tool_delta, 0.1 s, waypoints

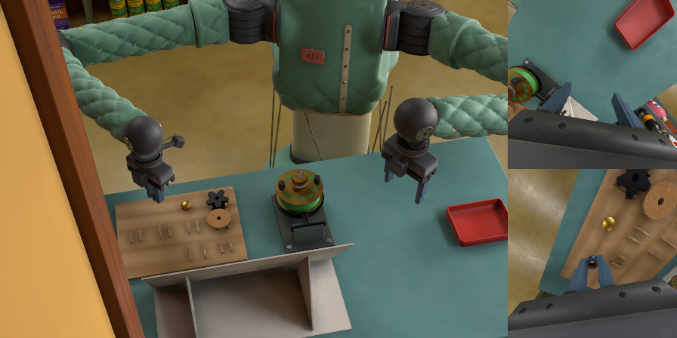R -291 1441 1191, 0 100 0, 77 0 -63, 19. L 281 1311 1089, 0 100 0, 68 0 -73, 75. Camera 1514, -3 75 66, 100 4 0

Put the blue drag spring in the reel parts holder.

R500500515500500500495 L500501499500500500500
